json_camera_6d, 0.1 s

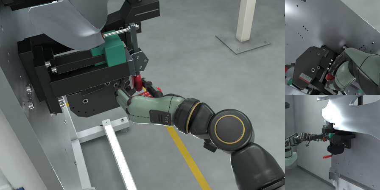R -17 -19 632, -32 -61 72, -94 28 -19, 20, tips 15 26 126, 21 61 125, 4 61 126, -12 62 121. Camera 1701, -9 -74 -67
{"arm": {"position": [-0.017, -0.019, 0.632], "rotation": [0.086, 0.742, 0.664, -0.943, 0.275, -0.185], "gripper": 0.020, "thumb": [0.015, 0.026, 0.126], "index": [0.021, 0.061, 0.125], "middle": [0.004, 0.061, 0.126], "ring": [-0.012, 0.062, 0.121]}}

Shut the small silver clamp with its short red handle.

{"arm": {"position": [-0.019, -0.018, 0.631], "rotation": [0.091, 0.741, 0.665, -0.942, 0.281, -0.185], "gripper": 0.004, "thumb": [0.017, 0.052, 0.118], "index": [0.021, 0.061, 0.125], "middle": [0.004, 0.061, 0.126], "ring": [-0.012, 0.062, 0.121]}}
